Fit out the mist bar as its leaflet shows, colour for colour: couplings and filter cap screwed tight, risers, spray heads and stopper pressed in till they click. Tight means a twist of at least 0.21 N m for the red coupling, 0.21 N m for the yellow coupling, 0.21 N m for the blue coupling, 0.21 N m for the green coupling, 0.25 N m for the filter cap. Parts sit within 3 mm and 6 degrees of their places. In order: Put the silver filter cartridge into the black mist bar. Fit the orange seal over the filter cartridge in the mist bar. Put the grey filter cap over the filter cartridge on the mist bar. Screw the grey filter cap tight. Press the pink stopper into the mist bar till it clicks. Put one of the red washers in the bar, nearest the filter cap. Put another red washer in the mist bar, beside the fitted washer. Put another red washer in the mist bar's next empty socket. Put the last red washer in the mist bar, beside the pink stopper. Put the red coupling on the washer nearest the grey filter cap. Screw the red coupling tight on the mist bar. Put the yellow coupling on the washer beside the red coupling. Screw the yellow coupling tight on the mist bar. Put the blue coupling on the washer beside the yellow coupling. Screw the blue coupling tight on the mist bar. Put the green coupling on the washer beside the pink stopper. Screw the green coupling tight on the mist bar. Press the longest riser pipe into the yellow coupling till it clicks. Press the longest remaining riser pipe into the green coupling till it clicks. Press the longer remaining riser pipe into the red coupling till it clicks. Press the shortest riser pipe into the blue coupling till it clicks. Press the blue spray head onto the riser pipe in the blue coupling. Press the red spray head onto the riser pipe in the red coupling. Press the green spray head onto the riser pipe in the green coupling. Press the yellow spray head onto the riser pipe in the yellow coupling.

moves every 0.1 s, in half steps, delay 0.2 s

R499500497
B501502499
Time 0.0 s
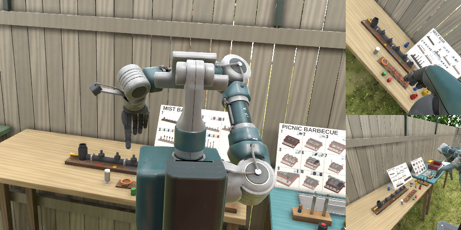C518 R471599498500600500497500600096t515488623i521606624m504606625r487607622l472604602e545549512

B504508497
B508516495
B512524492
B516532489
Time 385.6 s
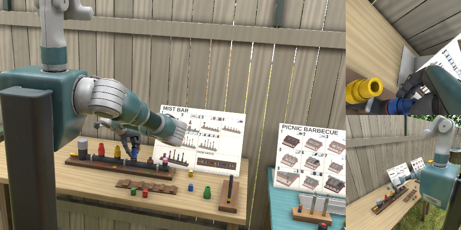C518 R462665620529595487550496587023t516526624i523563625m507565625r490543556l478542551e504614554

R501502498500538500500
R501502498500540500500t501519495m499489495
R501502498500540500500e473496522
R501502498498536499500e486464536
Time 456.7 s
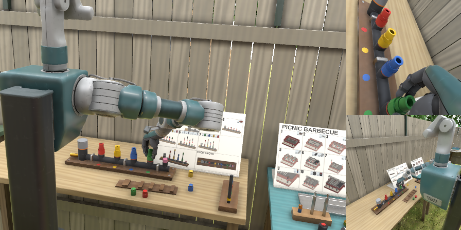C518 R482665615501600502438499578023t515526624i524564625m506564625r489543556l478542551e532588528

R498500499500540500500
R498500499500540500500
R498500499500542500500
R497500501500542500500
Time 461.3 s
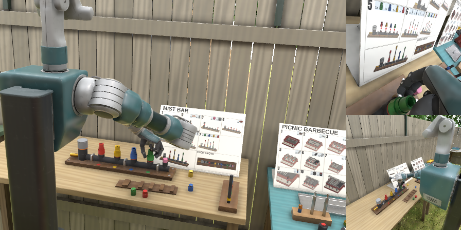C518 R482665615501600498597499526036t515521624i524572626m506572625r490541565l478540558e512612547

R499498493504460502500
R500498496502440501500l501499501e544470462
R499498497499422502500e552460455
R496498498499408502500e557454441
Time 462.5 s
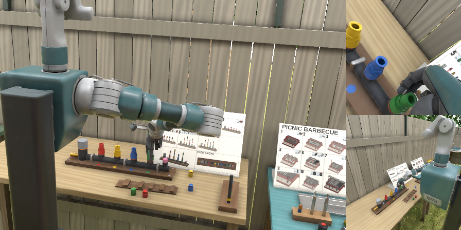C518 R482666614501600499477501597036t515521624i524572626m506572625r490540566l479539560e532592526

R499498502500438500500
R497498501500438500500
R496498498499436502500
R496498498499428502500e485514530
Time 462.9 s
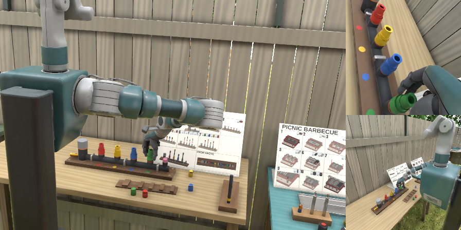C518 R482665614501600500437501578036t515521624i524572626m506572625r490540566l479539560e532587528

R496498498500416500500e478518545
R496498500502406501500e468520560
R496500498500400500500e460520571
R496498498500396500500e450514582
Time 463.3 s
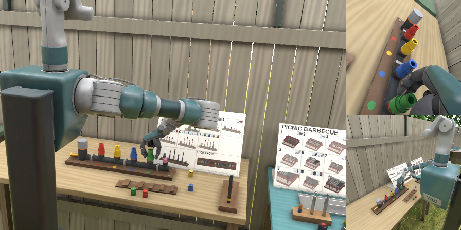C518 R483665614501600500406501534036t515521624i524572626m506572625r490540566l479539560e529589534

R496498498498396499500e442510585
R496498498498396499500e437504585
R496500498499396497500e435500579
R498498499499396497500e435496570
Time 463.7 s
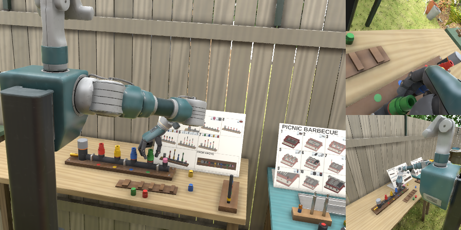C518 R482665614500600500407500463036t515521624i524572626m506572625r490540566l479539560e520592549

R499498497499396497500e440492562
R501498498499408497500e452490545
R501498498499430497500e467492530
R501498498499458497500e478496516
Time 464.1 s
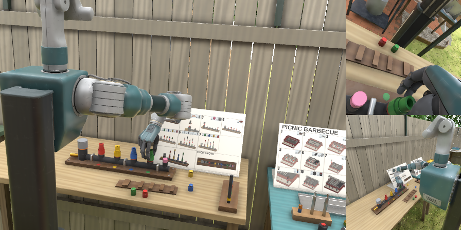C518 R482665614499600500456500410036t515521624i524572626m506572625r490540566l479539560e508591563

R499500497501482498500e487498507
R499502497501496498500e494500504
hold
hold
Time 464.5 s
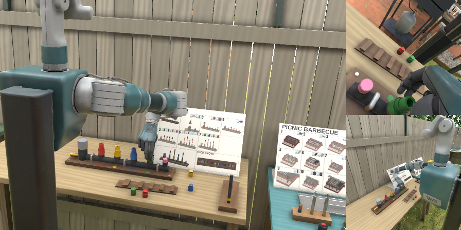C518 R482665614500600500481500402036t515521624i524572626m506572625r490540566l479539560e504590567

Rt500505500i499494500m501495500
hold
Ri500494500m500495500
Rt500499500i500494500m500494500
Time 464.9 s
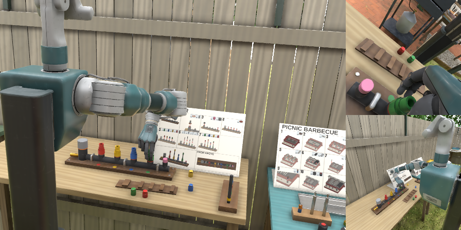C518 R482665614500600500481500402032t515523624i524570626m506570626r490540566l479539560e504590567

Ri500494500m500495500
Ri500496500m500497500
Rt501512498i499496498m500497498r500501499l500500499
Rt502522494i499493497m499493496r500500497l500500497
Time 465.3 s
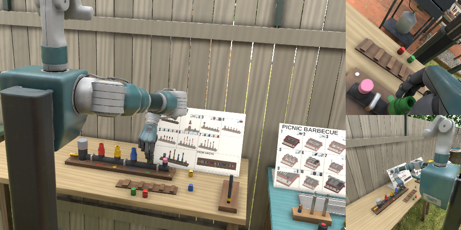C518 R482665614500600500481500402028t515522625i524564626m507565626r490540566l479539560e504590567

Rt503529491i498489496m499489495l501500497
Rt503526492r500500497
Ri498487496m500488495r500500497l501501497
hold
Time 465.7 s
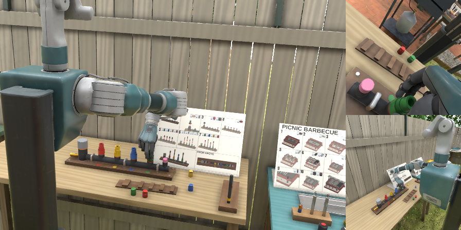C518 R483665614500600500481500402024t515525624i524564625m506565625r490540563l479539557e504590567

Rt502526492r500500497
R496498498500506500500i498488496r500501497l500500498
R496498498500512500500
R497498496500520500500r500501497l500500498
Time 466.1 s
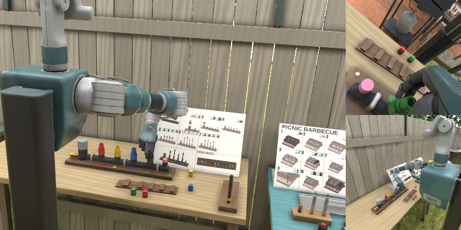C518 R482665614500600500480500402024t515525624i524563625m506565625r490540560l479540555e504590567

R497498496500526500500
R497498496500534500500
R496498498500538500500t504526492r500501498l500501499
R495498497500540500500t503519495i498492498m499492497
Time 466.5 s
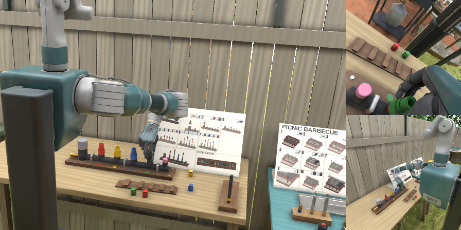C518 R482665614500600500465500406024t514525624i524563625m507565625r490541558l479540552e505590566

R496498496500540500500t503518495l500501499
R496498498500540500500r500502499l500501499
R496498498500540500500t503521494i498490497m500491497e521500481
R495498497502540501500t502519495i499491497m500491497e522498478
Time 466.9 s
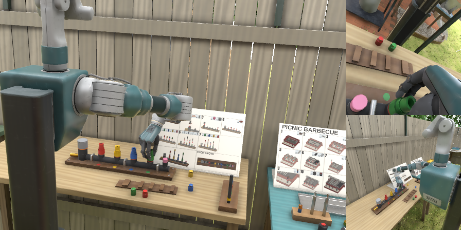C518 R482665614500600500440500420024t515525624i524563626m506565625r490542556l478541551e509592562

R497498496502542501500t502518495m500492497
R496498498500542500500
R496498498500540500500
R496498498500540500500
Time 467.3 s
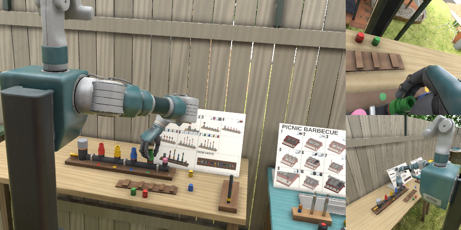C518 R482665614500600500419500441024t514525624i524563625m506565625r490543556l478541551e514592557

R496498498500540500500
R496498498500540500500
R496498498503540499500e524494470
R496498498503540499500
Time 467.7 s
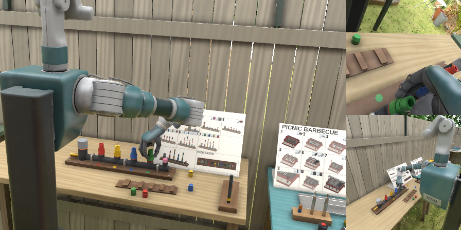C518 R482665614500600499406500466024t514525624i524563625m506565625r490543556l478541551e518593552

R496496498500540500500
R498498499500540500500
R498498499502542501500
R498498499502542501500
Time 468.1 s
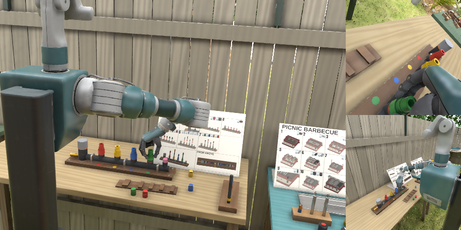C518 R482665614500600499400500495024t514525624i524563625m506565625r490543556l478541551e523592545

R498498499500540500500
R496498498501540498500e515488474
R496498498501540498500e515484474
R498498499500540500500
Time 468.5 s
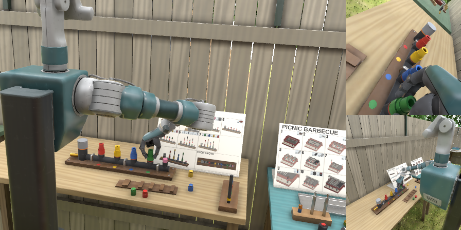C518 R482665614500600500403500524024t514525624i524563625m506565625r490543556l478541551e527592539

R498498499500540500500
R499498497500540500500
R499496497502540501500
R498496499501540498500t503519495i498491497m500490496
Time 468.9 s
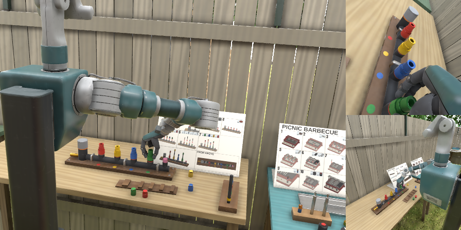C518 R481665614500600500414500551024t514525624i524563625m506565625r490543556l478541551e530589534

R498496499501542498500t504521494i498489497m500489496
R498498499500542500500t504524493i497488496m500487495
R499498497500540500500t503517495i498491497m500490496e506486492
R498498499500540500500t502519495i498489497m499489496
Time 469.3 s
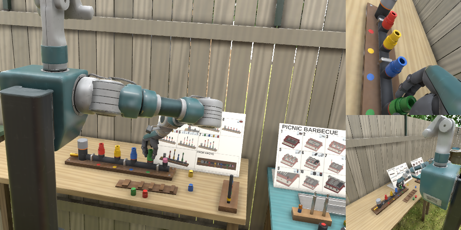C518 R481665614500600500432500574023t515526624i524563625m506566625r490543556l478541551e532586530

R498498499500542500500t502518495i498490497
R497498496500542500500t502517496m499490497
R499498497501542498500m500490496
R499498497499542497500t502518495
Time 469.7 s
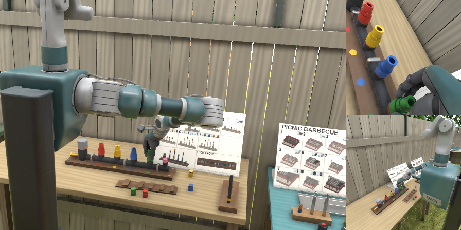C518 R481665615500600500456500590023t516526624i524564626m506566625r490543556l478541551e533585528

R499498497498542499500t502520494i498488496m500488495
R499498497500540500500t502523492i498487495m500487494
R499498497500540500500t502524492i498486495
R499498497500542500500
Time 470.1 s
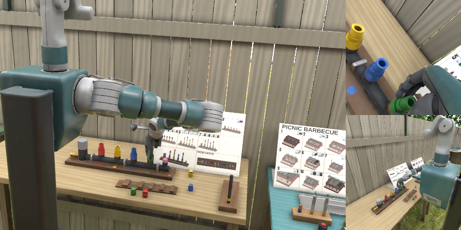C518 R481665615500600500484500599023t515526624i524564626m506566626r490543556l478541551e532589527

R499498497498542499500m499486494
R499498497499542497500e491512518
R499498497499540497500
R499498497500540500500
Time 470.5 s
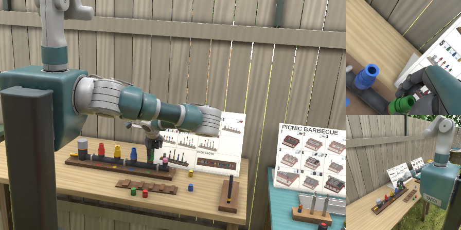C518 R481665615500600500513500599023t515527624i525564625m507566625r490543556l478541551e531593528

R499498497500542500500t502521493i497488496m499487495
R499498497498542499500t502523492i497487495m499486494
R499498497498540499500
R500498496498540499500
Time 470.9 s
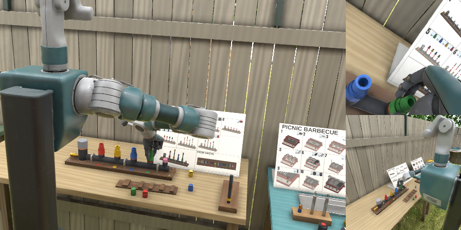C518 R482665615500600501541499591023t515527624i524564625m507566625r490543556l478541551e528596532

R498498495498540499500
R498498495499542497500
R498498495499542497500e478512529
R498498495498540499500e478510529
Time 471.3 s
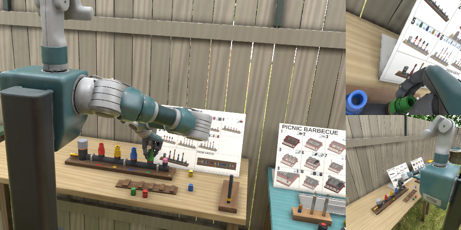C518 R482665615500600500565500576023t516527624i524564625m507566625r490543556l478541551e524601537

R500498496498540499500e478512527
R498498495500540500500e477516524
R498498495500540500500
R498498495498536499500
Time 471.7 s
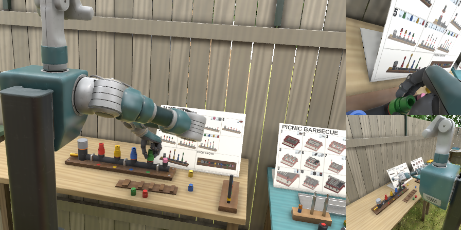C518 R482665615500600501585499553023t516527624i524564625m507566625r490543556l478541551e520604543

R498498495498532499500
R498496495497524501500
R498498495497516501500
R498498495498508499500
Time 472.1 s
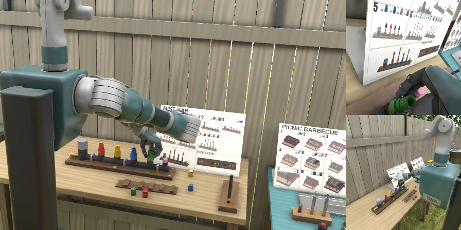C518 R482665615500600501595499531023t516527624i524564625m507565625r490543556l478541551e515607547

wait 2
Rt500518495i498490497m499490496
Rt500506499i499497499m500497499
Rt500499500i500501500m500501500
Rt500499500i500501500m500501500
Rt500499500i500502500m500502500
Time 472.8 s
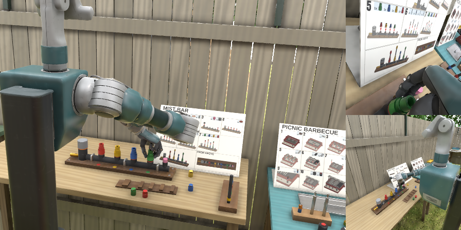C518 R482665615501600501597499526024t516526624i524564625m506565625r490543556l478541551e514608548

Rt499498500i500502500m500502500
Rt499496500i500506500m500505500r500499501l500499501
Rt498496500r500499502
Rt499498500r500498506l500499504
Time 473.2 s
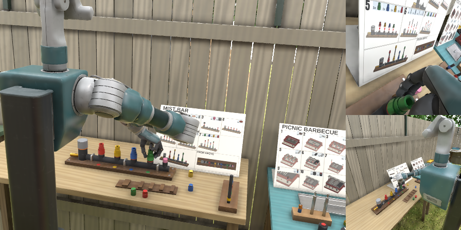C518 R482665615501600500597499526029t517523625i524567625m507568625r490543556l478541551e514608548

Rt499500500r500499504l501499503
Rt500501500m500501500r500498507l501499506
R496498498i499500500
Rr500499505
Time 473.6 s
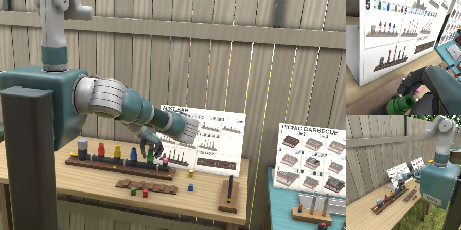C518 R482665615501600500597500526037t515520624i524572625m507572625r490541560l478540554e514608548

Rl500500502
hold
hold
R497500496500488500500l500500501
R497500496500472500500
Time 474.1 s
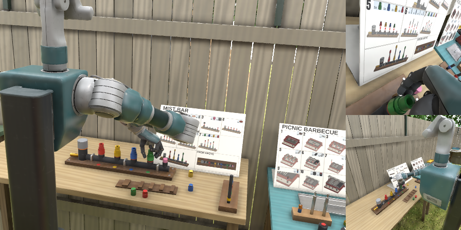C518 R482665615500600500597500526036t515521624i523572625m507573625r490540566l479539559e514608548

R500500496500450500500
R499500497500430500500e546466458
R499500497500414500500e554456446
R498498499502402501500e554454438
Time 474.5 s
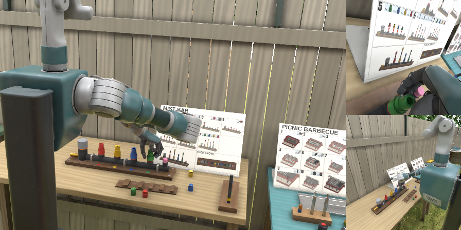C518 R482665614500600500590500544036t515521624i523572625m507573625r490540566l479539560e517606545

R498498499499398502500e549454433
R498496499500396500500e541454440
R496498498502400501500e532454454
R497498496501404503500e525448472
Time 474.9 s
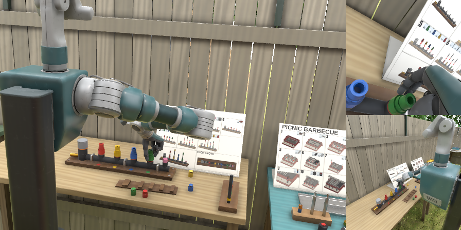C518 R482666614500600499544501590036t515521625i523572625m507573625r490540566l479539560e527597533

R498498499501418503500e516450490
R500496500502432501500
R500498500502440501500
R500498500500442500500
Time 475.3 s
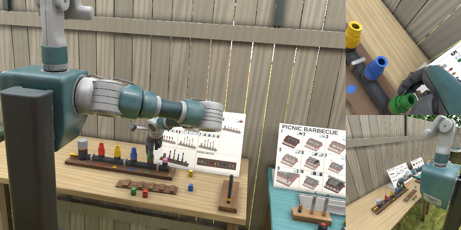C518 R482666614501600499478501598036t515521625i523572625m507573625r490540566l479539560e532587528

R500498500500444500500
R498498499500444500500
R496498498500444500500e492532507
R495498497499436502500e487546512
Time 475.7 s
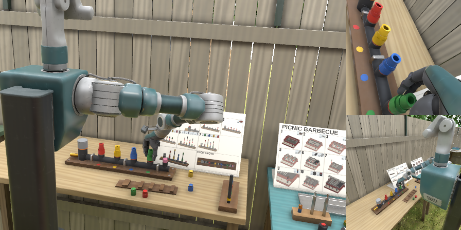C518 R483666614501600500440501580036t515521625i523572625m507573625r490540566l479539560e532582531

R495498497499422502500
R496496500502408501500
R496498500500400500500
R496500498500396500500e451514580
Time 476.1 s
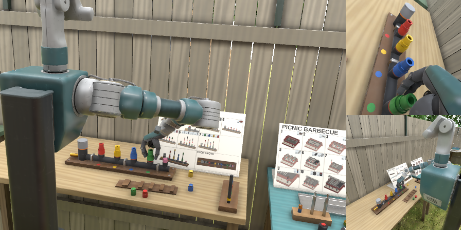C518 R482666614500600499411501545036t515521625i523572625m507573625r490540566l479539560e530589534

R496500498500396500500e443506586
R498498499501396498500e438502583
R497500496499396497500e435500579
R499500497499396497500e435488575
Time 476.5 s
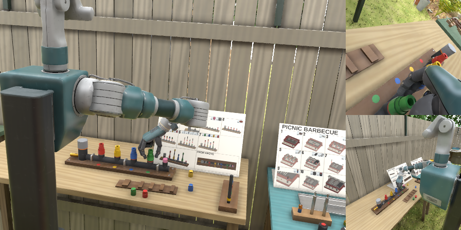C518 R482665614499600501403499475036t515521625i523572625m507573625r490540566l479539560e521592549

R499500497500396496500e437484567
R500496500500404496500e447486552
R499498497499426497500e462492535
R501500498499452497500
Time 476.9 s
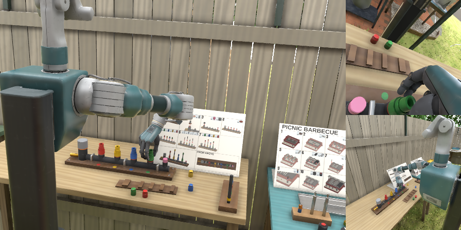C518 R482666614499600501445500416036t515521625i523572625m507573625r490540566l479539560e509591563

hold
hold
R498498499501500498500
hold
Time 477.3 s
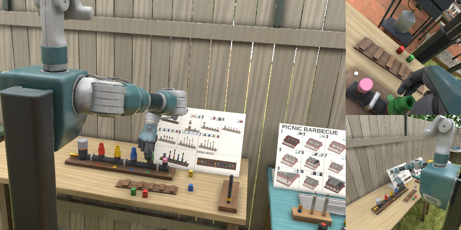C518 R482666614499600500480500402036t515521625i523572625m507573625r490540566l479539560e504589567

Rt500505500i500496500m500495500
Ri500495500
Rt500505500i500495500m500495500
Rt499500500i500495500m500494500
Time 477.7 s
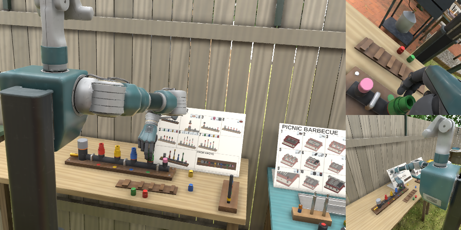C518 R482665614500600500480500402032t515523625i523570625m507570626r490540566l479539560e504589568

Ri500495500m500494500
Rt500499500i500495500m500499500
Rt501509498i500497499m499497498r500500499l500500499
Rt502520495i499494498m499493497r500500497l500500497
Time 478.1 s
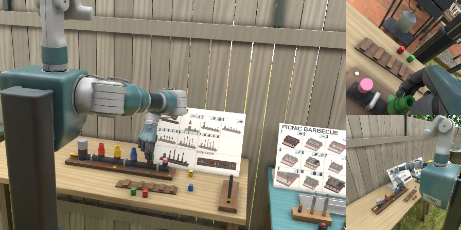C518 R482665614500600500480500402027t515523625i524565626m507565626r490540566l479539560e504589567

Rt502525493i499491497m499489496l501500497
Rm500489496r500500497
R497498496i498489496m500488495r500500497l501501498
Rl500500498
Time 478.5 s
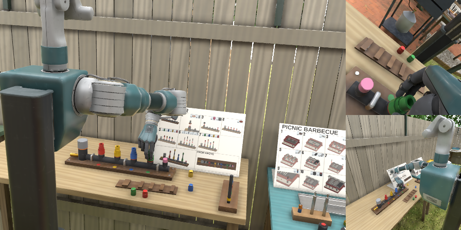C518 R482666615500600500480500402023t516526624i524564625m506565625r490540563l479539557e504589568

Rt501523493r500500497l500500498
R497498496i499490497r500500497l500500498
R496498496
Rr500501497l500501498
Rt502526491i498489496m499487495l500501498
hold
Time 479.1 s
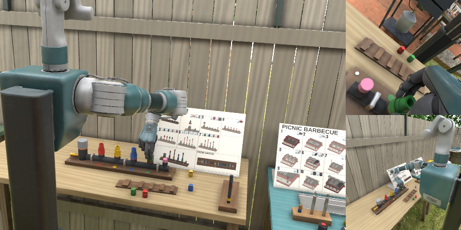C518 R482666614500600500480500402023t515526624i524564625m506565625r491540559l479540554e504589567

Rr499501499l500501498
R497498496500504500500
R497498496500508500500
R497498496500518500500r500502499
R497498496500526500500
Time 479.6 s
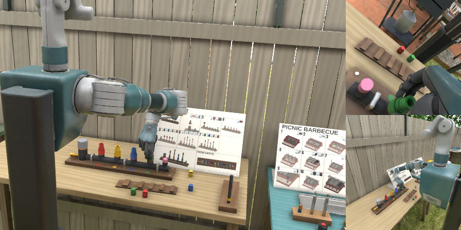C518 R482666614500600500479500402023t515526624i523564625m506565625r490541557l478541551e504589567

R497498496500534500500
R496498496500538500500
R496498496500540500500
R496498496500540500500
